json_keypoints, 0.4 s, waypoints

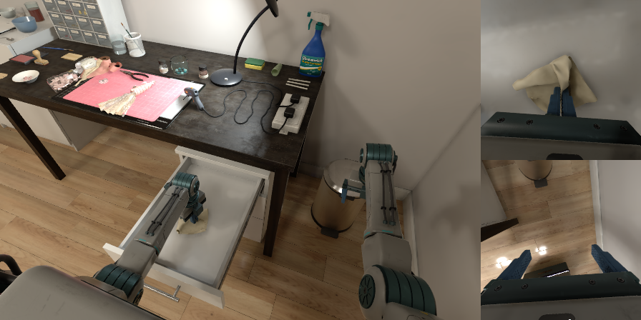R 713 -168 670, -1 -16 -99, -14 -98 16, 110. L 549 378 510, -1 0 -100, 97 -23 -1, 2. Head 21 46. Camera 130 30 1371, 65 25 -72, 36 -93 0
{"right": {"points": [714.3, -149.3, 788.1, 722.1, -104.8, 659.3, 704.0, -231.9, 679.9]}, "left": {"points": [550.3, 378.5, 629.5, 560.1, 375.4, 509.4, 538.4, 380.6, 509.6]}, "head": [0.367, 0.804]}

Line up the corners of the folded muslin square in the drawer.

{"left": {"points": [553.5, 377.6, 631.2, 564.9, 374.3, 511.1, 540.4, 380.2, 511.2]}}
